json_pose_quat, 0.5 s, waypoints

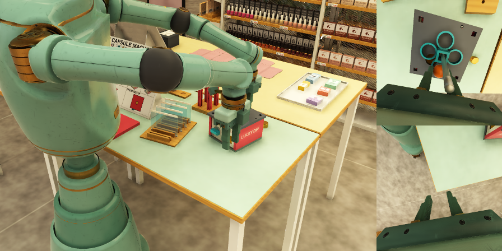R 507 -131 222, 0 0 -100, 61 80 0, 37. L 578 206 154, 0 1 -100, 73 68 0, 30. Base. Camera 437 -1048 831, -5 85 -52, 100 5 0
{"right": {"position": [0.507, -0.131, 0.222], "rotation": [0.001, 0.319, 0.948, -0.001], "gripper": 0.037}, "left": {"position": [0.578, 0.206, 0.154], "rotation": [0.001, -0.398, -0.918, -0.003], "gripper": 0.030}, "base": [0.000, 0.000, 0.000]}

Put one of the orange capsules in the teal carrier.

{"right": {"position": [0.507, -0.130, 0.223]}, "left": {"position": [0.576, 0.207, 0.144], "rotation": [-0.001, -0.398, -0.917, 0.003], "gripper": 0.024}, "base": [0.000, 0.000, -0.001]}
